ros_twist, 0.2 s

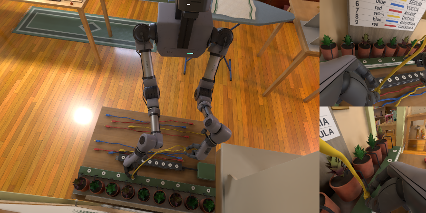R 738 -244 67, 67 14 -73, 10 -99 -10, 0, tips 16 36 124, 21 56 125, 5 45 63, -12 43 56, -28 40 51. L 613 50 147, -23 -65 -72, -97 12 21, 0, tips 14 -35 124, 21 -55 126, 5 -45 63, -12 -43 55, -28 -40 51. Base. Camera 899 -125 1158, -48 1 -87, -3 100 3

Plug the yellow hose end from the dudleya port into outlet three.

right_twist: {linear: {x: 0.003, y: -0.002, z: -0.010}, angular: {x: 0.00, y: 0.00, z: 0.00}}
right_gripper: {position: 0.000}
right_thumb: {thumb_x: 0.000, thumb_y: 0.000, thumb_z: 0.000}
right_index: {index_x: 0.000, index_y: 0.000, index_z: 0.000}
right_middle: {middle_x: 0.000, middle_y: 0.000, middle_z: 0.000}
right_ring: {ring_x: 0.000, ring_y: 0.000, ring_z: 0.000}
right_little: {little_x: 0.000, little_y: 0.000, little_z: 0.000}
left_twist: {linear: {x: 0.000, y: 0.000, z: 0.000}, angular: {x: 0.00, y: 0.00, z: 0.00}}
left_gripper: {position: 0.000}
left_thumb: {thumb_x: 0.000, thumb_y: 0.000, thumb_z: 0.000}
left_index: {index_x: 0.000, index_y: 0.000, index_z: 0.000}
left_middle: {middle_x: 0.000, middle_y: 0.000, middle_z: 0.000}
left_ring: {ring_x: 0.000, ring_y: 0.000, ring_z: 0.000}
left_little: {little_x: 0.000, little_y: 0.000, little_z: 0.000}
cmd_vel: {linear: {x: 0.000, y: 0.000}, angular: {z: 0.00}}
